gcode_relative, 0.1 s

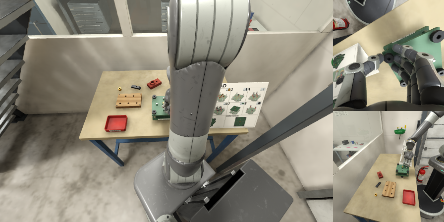R 352 -205 127, 0 0 -100, 89 45 0, 23, tips 0 -23 175, 30 19 177, 0 23 179, -30 19 177. Base. Head -36 55. Camera -2 114 794, 46 -34 -82, -59 -81 0

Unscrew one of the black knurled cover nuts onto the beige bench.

G91 G1 X0.0 Y0.0 Z0.0 A-0.1 B0.0 C10.9 S8.4
